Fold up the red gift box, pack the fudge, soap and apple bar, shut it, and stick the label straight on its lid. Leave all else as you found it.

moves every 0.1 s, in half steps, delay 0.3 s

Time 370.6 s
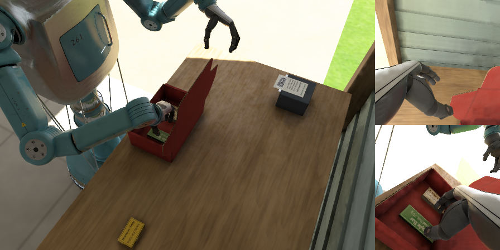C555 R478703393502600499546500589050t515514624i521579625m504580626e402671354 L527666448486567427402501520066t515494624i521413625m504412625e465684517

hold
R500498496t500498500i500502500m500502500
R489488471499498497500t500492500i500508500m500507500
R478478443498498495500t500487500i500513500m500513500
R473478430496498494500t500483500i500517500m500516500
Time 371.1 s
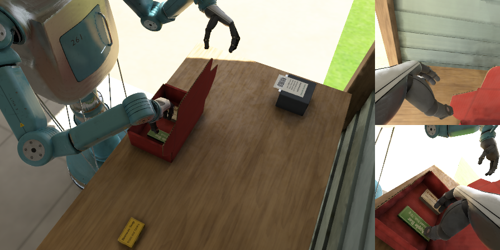C555 R478699392503600498546500589050t515514624i521579625m504580626e402669353 L527666448486567427402501520066t515494624i521413625m504412625e465684517

R475482429496498494500t500484500i500515500m500516500
R477486430498498495500
R477490430497498497500
R477496426497500497500
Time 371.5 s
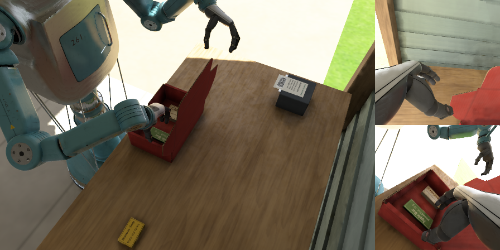C555 R474696382507600497545500589074t515502625i521592626m504592626e396666347 L527666447486567427402501520066t515494624i521413625m504412625e465684517

R476502423497500497500
R478504424497498497500
R480506423
R480508423499500497500
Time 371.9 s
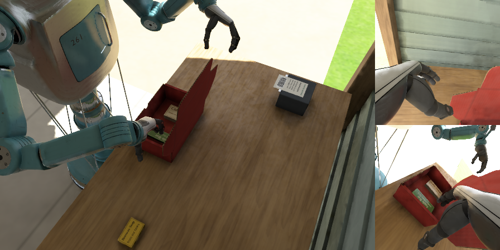C555 R469693366510599495544500590095t515492624i521601626m504602626e388662342 L527666448486567427402501520066t515494624i521413625m504412625e465684517

R479510422497500497500
R478510424497500497500
R481512427497500497500
R484514429
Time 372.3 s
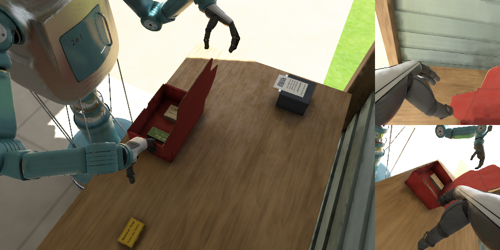C555 R465695349513599494543499590095t515492624i521601626m504602626e382659338 L527666448486567427402501520066t515494624i521413625m504412625e465684517

R485516432497498497500
R485518436
R486522441497500497500
R490534440497502497500
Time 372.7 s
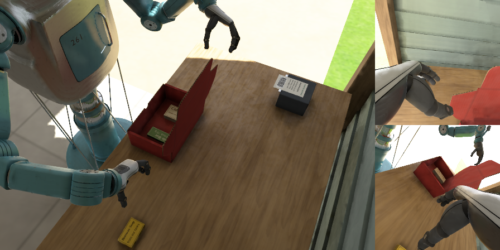C555 R460697333516599493543500590095t515492624i521601626m504602626e380657337 L527666448486567427402501520066t515494624i521413625m504412625e465684517

R493550439497502497500
R497560450497500497500
R499564464
R501570478
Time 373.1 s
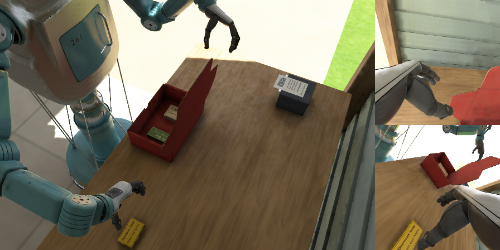C555 R458703319519598492543499590095t515492624i521601626m504602626e382656336 L527666448486567427402501520066t515494624i521413625m504412625e465684517

R501570489
R500544496
R500514500
hold
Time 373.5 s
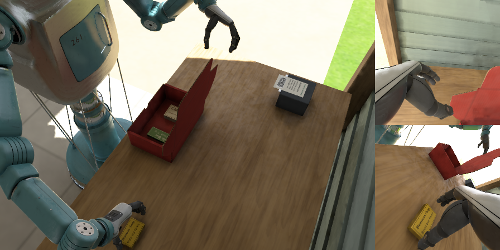C555 R457717311520598492543499591095t515492624i521601626m504602626e390657339 L527666448486567427402501520066t515494624i521413625m504412625e465684517

R500500500
Rt500503500i500498500m500499499
Rt500505500i500496500m500496499
Ri500496500
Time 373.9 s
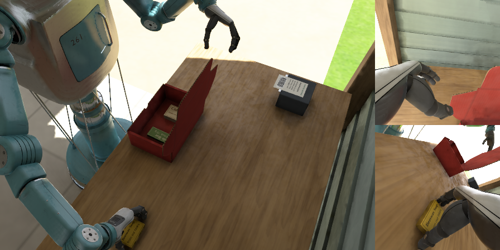C555 R457723311520598491543500590095t515492624i521601626m504602626e393658340 L527666448486567427402501520066t515494624i521413625m504412625e465684517

Rt500504500i500497500m500495500
Rt500505500i500496500m500494501
Rt500505500m500494501
Rt500505500i500497500m500495500
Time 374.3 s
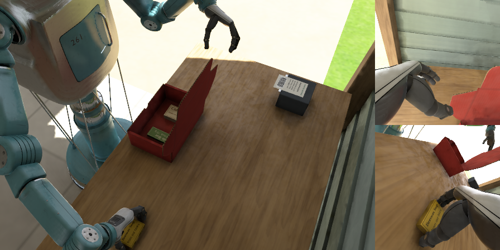C555 R457723310520598491543500590086t515497624i521597626m504598625e393658340 L527666448486567427402501520066t515494624i521413625m504412625e465684517

Rt500505500i500497500m500495500
Rt500505500i500497500m500495500
Rt500499500i500497500m500499500
Rt500499500i500497500
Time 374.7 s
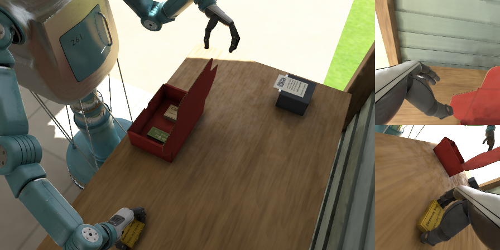C555 R457723310520598491543500590074t515503624i521592626m504591625e393658340 L527666448486567427402501520066t515494624i521413625m504412625e465684517

Rt500505500i500499500m500499500
Rt500513500i500497500m500497499
Rt501518500i500493501m500495500
Rt500517500i500491501m500494500
R500494500i500489500m500492499
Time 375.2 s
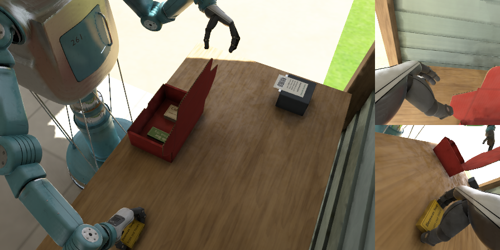C555 R457723310520598491543500590072t515503624i521590626m504591625e393658340 L527666448486567427402501520066t515494624i521413625m504412625e465684517

R500470504
R500444509m500492499
R498438514t501517499i500491500
R498446519500502500500
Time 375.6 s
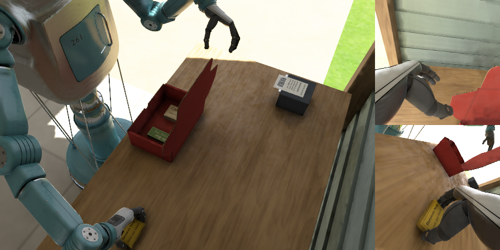C555 R457721311520598491543500590070t515505625i521590626m504590625e393658340 L527666447486567427402501520066t515494624i521413625m504412625e465684517

R498454528500508500500
R500460538500516500500
R500466548500524500500
R498470556501530498500
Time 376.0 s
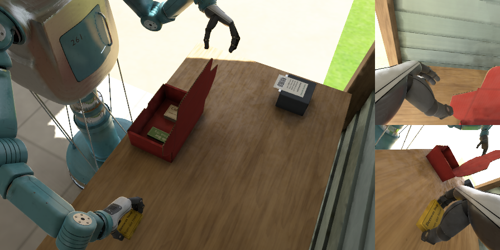C555 R457709314520597490544500590070t515505624i521590626m504590625e385657337 L527666448486567427402501520066t515494624i521413625m504412625e465684517

R500472562503534499500
R504476563503536499500
R507480561501534498500
R509484557501532498500e476496500
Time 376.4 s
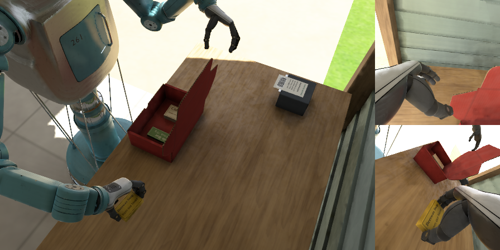C555 R457702325517597485561501579070t516505624i521590626m504590625e373658337 L527666447486567427402501520066t515494624i521413625m504412625e465684517

R512490556502530501500
R512494554502530501500
R513494548503528499500
R512496545501528498500
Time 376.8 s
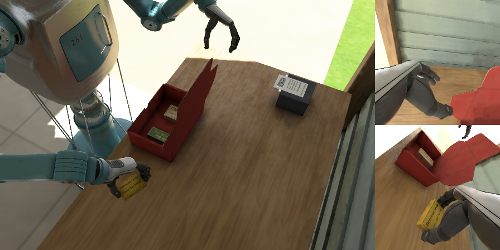C555 R458698338514597482579500561070t516505624i521590626m504590625e365657337 L527666448486567427402501520066t515494624i521413625m504412625e465684517

R514498546500528500500
R513496548500528500500
R514494546500530500500
R512496545500530500500
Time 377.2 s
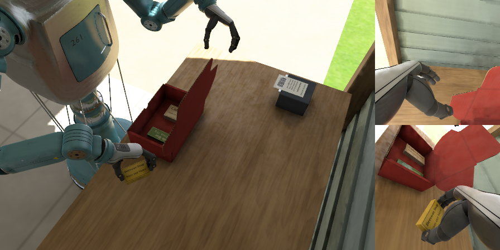C555 R461697348510597479590500543070t516505624i521590626m504590625e365661339 L527666447486567427402501520066t515494624i521413625m504412625e466684517

R513496548500528500500
R516496551500528500500
R518498552500528500500
R516498551500528500500
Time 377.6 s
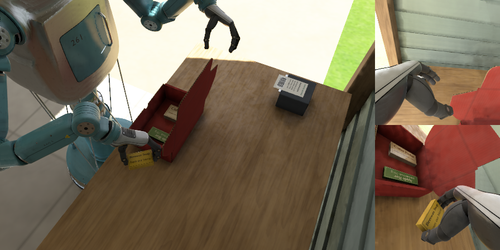C555 R463696358505597478598500522070t516505624i521590626m504590625e371668344 L527666447486567427402501520066t515494624i521413625m504412625e466684517

R515498553500526500500
R514500555500526500500
R518500557500526500500
R520500558500524500500
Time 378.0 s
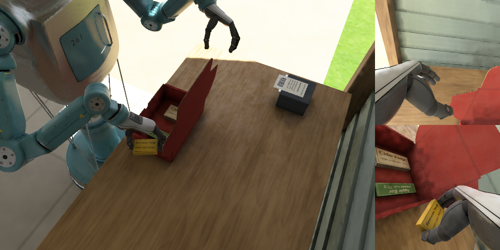C555 R467696370500597477600500500070t516505624i521590626m504590625e381675352 L527666447486567427402501520066t515494624i521413625m504412625e466684517

R524500564500524500500
R526500567500526500500
R526500567500526500500
R525502565500522500500
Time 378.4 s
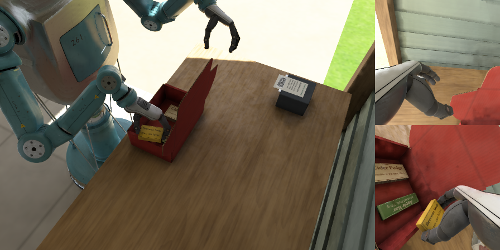C555 R471695382496597478598500481070t516505624i521590626m504590625e392681363 L527666447486567427402501520066t515494624i521413625m504412625e466684517

R526502558500520500500
R527506552500518500500
R527522547500514500500
R524538540500508500500
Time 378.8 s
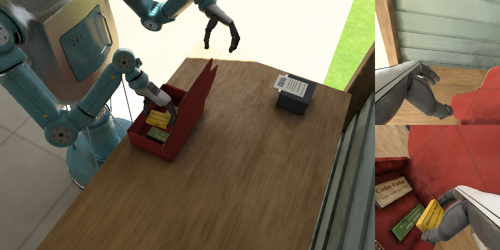C555 R476696397492597479593500463070t516505624i521590626m504590625e405684377 L527666448486567427402501520066t515494624i521413625m504412625e466684517

R513550524500504500500
R503560508
R499566502
R500566500501500498500e478508496
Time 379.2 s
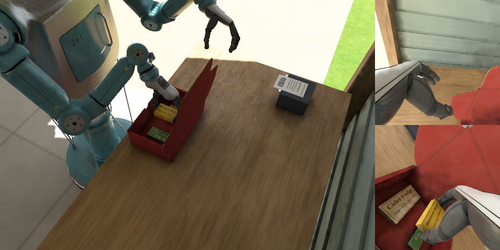C555 R481702406489597480589500455070t516505624i521590626m504590625e411684388 L527666448486567427402501520066t515494624i521413625m504412625e466684517

R500542500
R500514500
hold
hold
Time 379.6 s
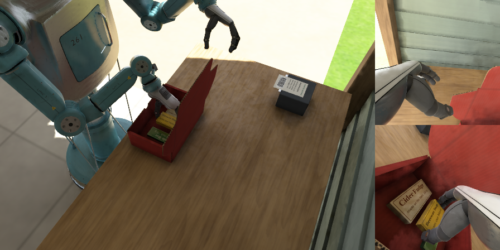C555 R481715407489597480589500454070t516505624i521590626m504590625e406686388 L527666448486567427402501520066t515494624i521413625m504412625e466684517

R500504500
R501510498
R501514498
R503514499
R501514498
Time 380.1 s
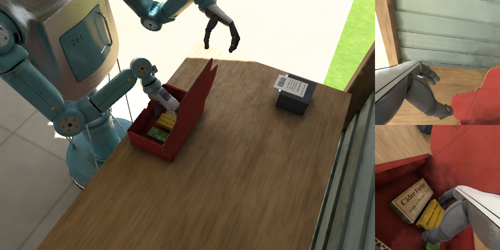C555 R482716407490598480589500454070t516505624i521590626m504590625e405686388 L527666448486567427402501520066t515494624i521413625m504412625e465684517

R501512498
R500512500
R500514500
hold
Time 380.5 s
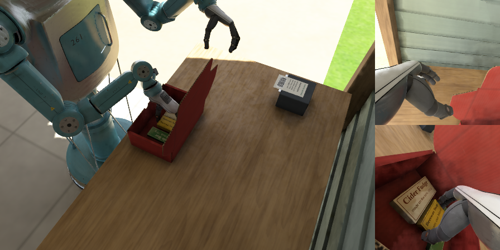C555 R482720406490597480589500454070t516505624i521590626m504590625e405687388 L527666448486567427402501520066t515494624i521413625m504412625e465684517

hold
hold
R500502500t500508500i500495500m500497500
Rt500499500i500499500m500499500
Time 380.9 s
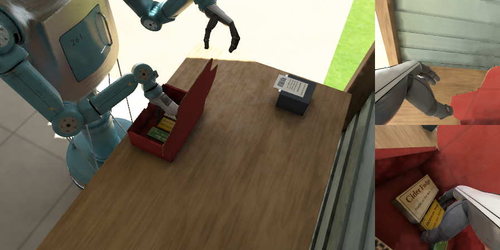C555 R482722406490598480589500454071t515504624i521590625m504590625e404687388 L527666448486567427402501520066t515494624i521413625m504412625e465684517

Ri500501500m500501500
Rt500499500i500502500m500502500
Rt500499500i500503500m500503500
Rt500498500i500503500m500503500
Rt500493500i500507500m500506500
Rt500494500i500508500m500504500
Ri500504500
Ri500499500
Ri500497500
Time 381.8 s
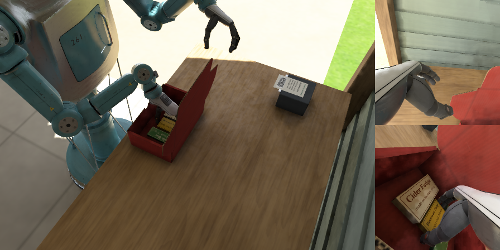C555 R482722406490598480589500454083t515499624i521597625m504596625e404687388 L527666448486567427402501520066t515494624i521413625m504412625e465684517

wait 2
R498474499
R496446498501500498500
R496436498502500496500
R498438499501500494500
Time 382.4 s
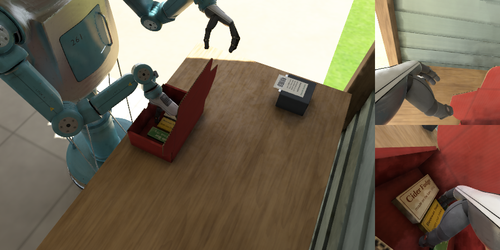C555 R482722406490597480589500454086t515496624i521597625m504597625e404687388 L527666448486567427402501520066t515494624i521413625m504412625e465684517

R498438499500500491500
R496438498499498488500e510492487
R495438497498498486500e508492484
R495444497499498484500
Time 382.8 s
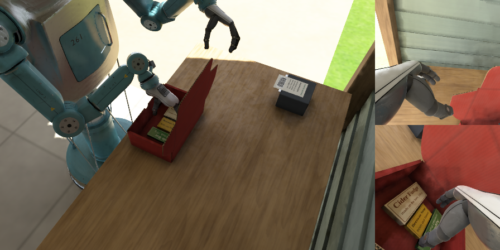C555 R481708406494598481589497454086t515496624i521597625m504597625e406686388 L527666447486567427402501520066t515494624i521413625m504412625e465684517

R496466498
R498488499499500497500
hold
hold
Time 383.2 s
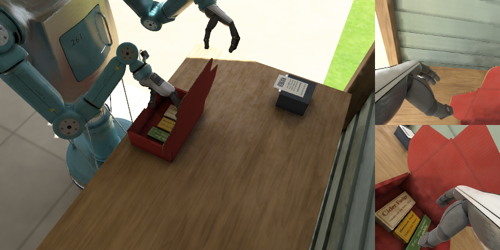C555 R481695406505598480589487456086t515496624i521597625m504597625e407685385 L527666448486567427402501520066t515494624i521413625m504412625e465683517

R499470497498498490500t500503500i500497500m500497500
R499438493496496480500t500509500i500492500m500491500
R500424491497498479500t500512500i500488500m500488500
R502424490497498479500t500512500i500489500m500488500
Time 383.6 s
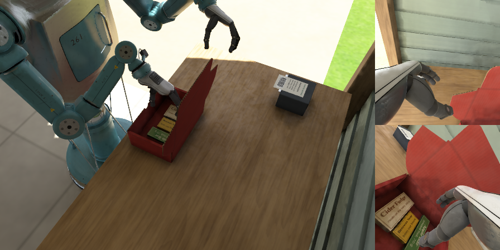C555 R481694405506598480589485456086t515496624i521597625m504597625e407685385 L527666448486567427402501520066t515494624i521413625m504412625e465684517

R502428490498498481500t500512500i500488500m500488500e523484484
R503428488499500484500t500502500i500499500m500499500
R503428488501500487500t500506500i500496500m500498500
R503428488502500490500t500502500i500496500m500497500
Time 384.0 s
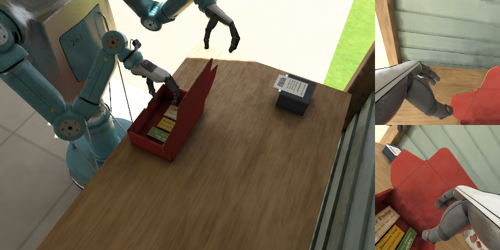C555 R481678404523595478586470459060t515509624i521584625m504584625e409683382 L527666448486567427402501520066t515494624i521413625m504412625e465684517

R509426486502498490500t500504500i500495500
R512422484502500490500i500499500m500499500e537478519
R515426481503500493500t500509499i500495499m500498499e537482539
R523436480t500501500i500498500m500499500e536480536
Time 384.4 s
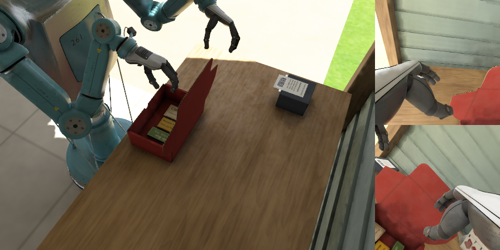C555 R483662401531593479583462459050t515514624i521579626m504579625e416678381 L527666448486567427402501520066t515494624i521413625m504412625e466684517

R539454472503500499500t500506499i500494499m500497499e536468499
R553472467502500501500t500497500i500502500m500500501e531458461
R556486464501500503500e524460454
R554498468503500503500e513474473
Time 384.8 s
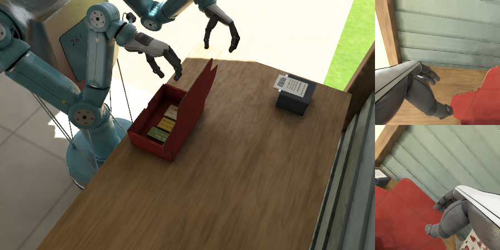C555 R487647397535592481582460458042t515519624i521575625m504577625e424674387 L527666448486567427402501520066t515494624i521413625m504412625e465684517

R543532478e488504488
R528558487
R514546493
R503518497
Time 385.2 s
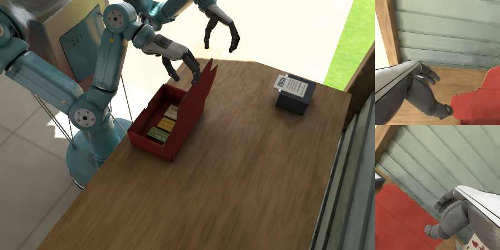C555 R499645390533593483583463457045t515517624i521577625m504577626e429666380 L527666447486567427402501520066t515494624i521413625m504412625e466684517

hold
hold
Rt500503500i500498500m500497499
Rt500505500i500496500m500494499
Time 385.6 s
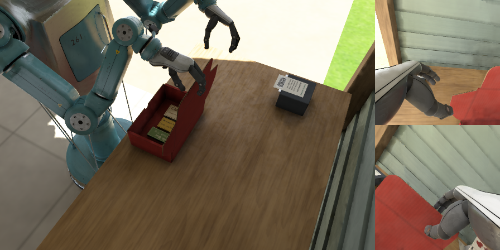C555 R502653388533593483582463457045t515517624i521577625m504577626e425670379 L527666448486567427402501520066t515494624i521413625m504412625e465684517

Rm500495500
Rt500504500i500496500m500496500
Rt500503500i500496500m500496500
Rt500503500i500496500m500495500
Rt500503500i500496500
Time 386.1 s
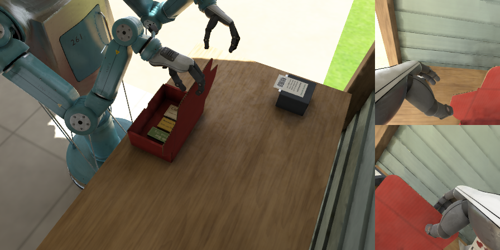C555 R502652388533593483582463457038t515521624i521574625m504573625e425670379 L527666448486567427402501520066t515494624i521413625m504412625e465683517

Rt499503500i500496500m500496500
Rt499503500i500496500m500495500
Rt500503500i500496500
Rt500504500i500496500m500495500
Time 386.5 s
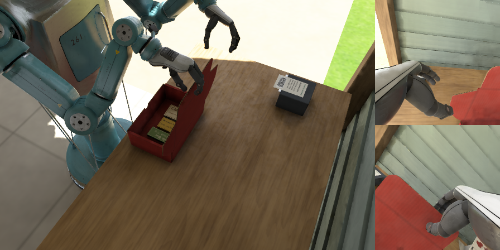C555 R502652388533593483582463457029t516524624i521569625m504568625e425670379 L527666448486567427402501520066t515494624i521413625m504412625e465683517

Rt500504500i500496500m500495500
Rt500504500i500496500m500495500
Rt500504500i500496500m500495500
Rt500504500i500496500m500495500
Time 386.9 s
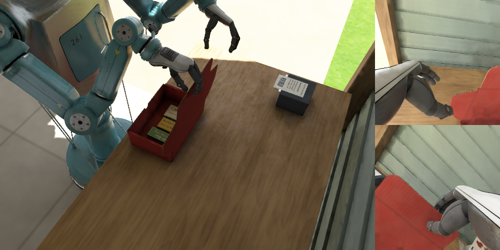C555 R502652388533593483582463457021t515527624i521564625m504563625e425670379 L527666448486567427402501520066t515494624i521413625m504412625e465683517

Rt500504500i500496500m500495500
Rt500504500i500496500m500495500
Rt500504500i500496500m500495500
Rt500504500i500496500
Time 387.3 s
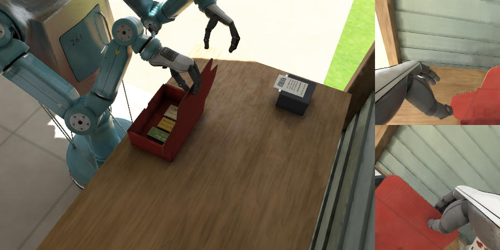C555 R502652388533593483582463457011t515532624i521559625m504557625e425670379 L527666448486567427402501520066t515494624i521413625m504412625e465683517

Rt500499500i500495500m500500499
Rt500501500i500498500m500498499
Rt501508497i500496498m500496498
Rt501517494i499492496m500493497
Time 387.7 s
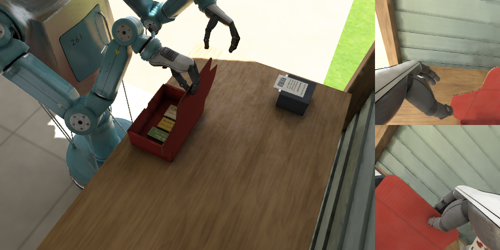C555 R502652388533593483582463457003t515536624i521555625m504552626e425670379 L527666448486567427402501520066t515494624i521413625m504412625e465683517

Rt502522491i499489494m501492496
Rt502520492i499490495
Rm501492496
hold
R494500504496502494500
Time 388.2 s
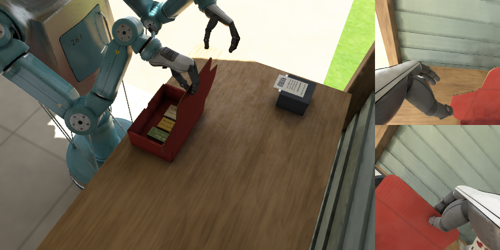C555 R502653388533593483583463457000t515538624i521552624m504551625e425670379 L527666448486567427402501520066t515494624i521413625m504412625e465684517

R485500509494502489500
R480502511493500486500
R479504508493500486500
R481506509492500488500
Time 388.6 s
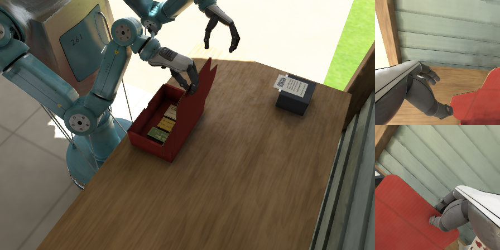C555 R501653389535592481581460457000t515538623i521552624m504552625e424670379 L527666447486567427402501520066t515494624i521413625m504412625e465683517

R481508509492500488500
R481512509493500486500
R483516508493500486500
R483520508492500488500
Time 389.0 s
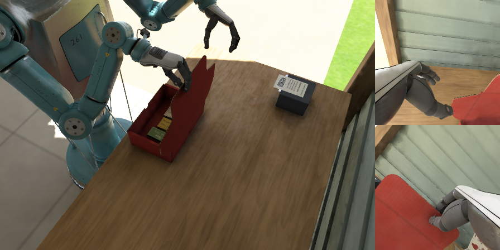C555 R497653391545586476577449460000t515539623i521552624m504552625e419675378 L527666448486567427402501520066t515494624i521413625m504412625e465683517

R483522508492500488500t502516494m500490495
hold
R498516499t502514495i499487495
hold
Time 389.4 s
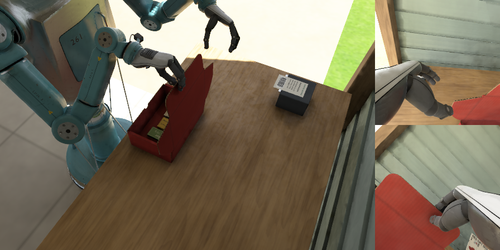C555 R493654393555579472570439464000t516541623i521554625m504553626e412679377 L527666448486567427402501520066t515494624i521413625m504412625e465683517

hold
R501518498497502497500t502517493i499484493m502487493
R501522498494502493500t503524489i498480490m502484491
R498524499494500493500t503525488i497479489
R499526502494500493500
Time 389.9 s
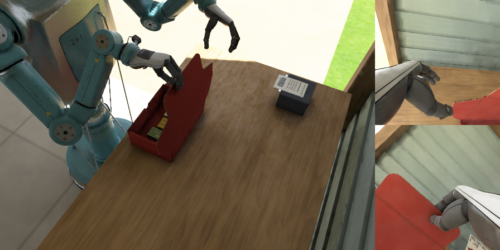C555 R492654393557577471569436464000t515541623i521554625m503553626e410680376 L526666448486567427402501520066t515494624i521413625m504412625e465683517

R500528500495500491500e473510487
R498530499495500491500t503526487i497480490m500486493e471508487
R500530500494502493500
R500530500494502495500
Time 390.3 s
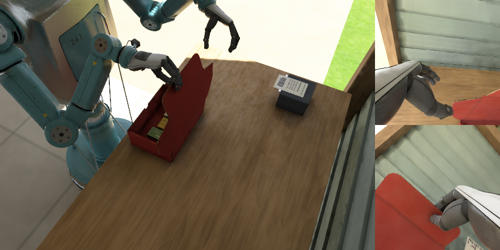C555 R491655394562571468563430467000t516542622i522554625m505553626e405682375 L526666448486567427402501520066t515494624i521413625m504412625e465683517

R501526498496500498500
hold
hold
R502528496498502499500
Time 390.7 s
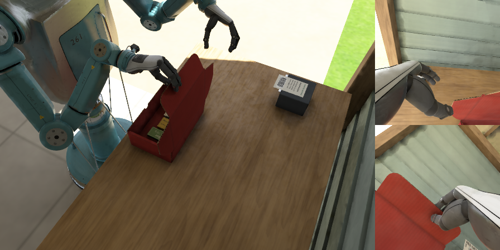C555 R490656394568564465556423470000t515544622i522555625m502555627e401684374 L526665448486567427402501520066t515494624i521413625m504412625e465684517

R498534499495502496500
R498536499494500493500
R498534499494500493500
R498534499494502493500
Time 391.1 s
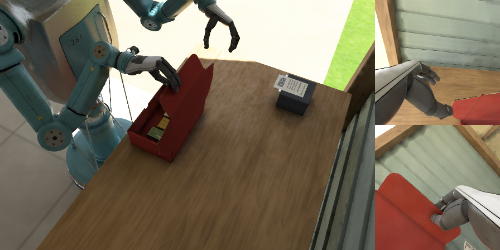C555 R490657395570561464554421471000t515544622i522555625m501555627e399684373 L526666448486567427402501520066t515494624i521413625m504412625e465684517

R498530499495502491500
R496530498495500491500
R496530498495500491500
R499530497493502490500t504527485i497481491m503486492
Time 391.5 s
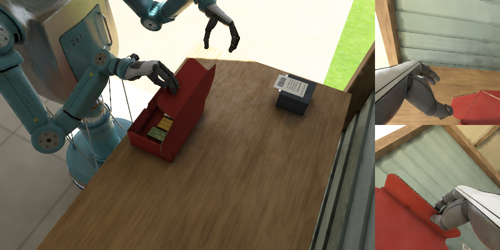C555 R489660395575554461548416475000t515543622i522554625m501555627e394686372 L527666448486567427402501520066t515494624i521413625m504412625e465684517

R502528496493502490500
R503530495495502491500
R502528496495500491500
R500522496
